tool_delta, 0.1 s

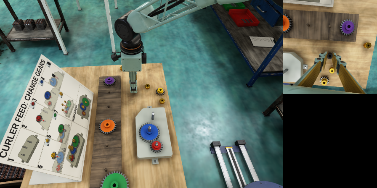R -42 685 588, 0 100 0, 0 0 100, 23. Base. Camera 719, 0 78 62, 100 1 0

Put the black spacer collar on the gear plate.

R500500492500500500490
